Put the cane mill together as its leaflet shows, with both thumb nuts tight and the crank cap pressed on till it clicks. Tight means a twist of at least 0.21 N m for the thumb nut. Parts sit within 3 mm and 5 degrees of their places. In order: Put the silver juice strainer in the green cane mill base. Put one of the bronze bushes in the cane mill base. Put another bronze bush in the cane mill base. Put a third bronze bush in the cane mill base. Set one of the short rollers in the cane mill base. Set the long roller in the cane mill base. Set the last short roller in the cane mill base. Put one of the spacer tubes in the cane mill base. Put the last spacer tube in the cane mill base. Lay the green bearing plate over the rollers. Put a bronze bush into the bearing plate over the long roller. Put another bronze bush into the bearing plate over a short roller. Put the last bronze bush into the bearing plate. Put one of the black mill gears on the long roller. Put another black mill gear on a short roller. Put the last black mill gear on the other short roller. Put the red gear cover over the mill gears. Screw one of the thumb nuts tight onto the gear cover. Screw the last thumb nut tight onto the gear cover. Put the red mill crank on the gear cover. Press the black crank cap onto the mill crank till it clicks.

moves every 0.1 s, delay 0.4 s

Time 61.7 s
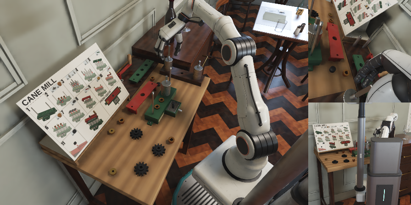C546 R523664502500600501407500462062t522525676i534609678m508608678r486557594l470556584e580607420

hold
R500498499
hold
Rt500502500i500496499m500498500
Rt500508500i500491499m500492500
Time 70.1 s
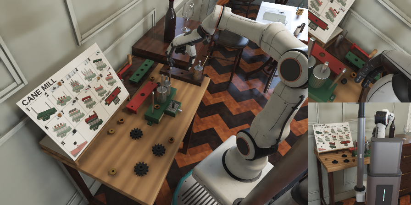C546 R537654467498600499411499546063t522524676i534609678m509608678r486557593l470556584e598579359

R523505512501508498500
R512509506501504498500
R504507502
hold
hold
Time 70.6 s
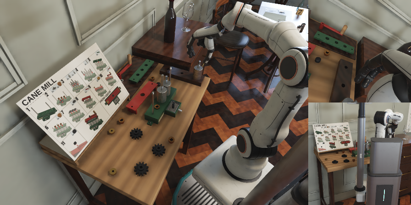C546 R561653481498600500430499571063t521524676i534609678m509608678r486557593l470555584e598579359

hold
R501508499
R501516499
R500521500
R500520500
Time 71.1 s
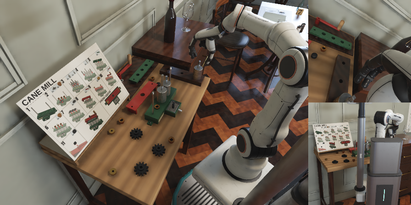C546 R563655482500600501431499573063t522524676i534609678m509608678r486557593l470555584e598579359

R500520500
R500519499
R500518499
R500515499
R501508500
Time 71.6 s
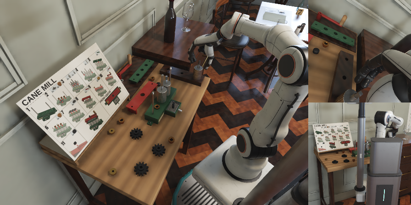C546 R563664482500600500431500573063t522524676i534609678m509608678r486557593l470555584e598579361

R501502500
hold
R500499499
hold
hold
